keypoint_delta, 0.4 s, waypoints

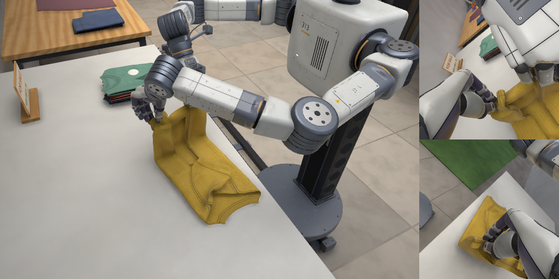R -33 520 748, -4 100 6, 56 7 -83, 0, tips 13 37 125, 19 52 126, 4 52 125, -13 47 122, -28 49 109. L -150 520 677, -4 100 6, 56 7 -82, 0, tips 14 -36 126, 21 -49 125, 4 -51 126, -13 -47 122, -28 -49 109. Base. Camera 685, 0 67 74, 100 0 0

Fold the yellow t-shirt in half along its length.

R506496491502499497497499504t504525489i501486494m500494497r500501500l500500500 L506495491500501500500501500t503472489i499513494m501507497r500500500l500500500 B500500500
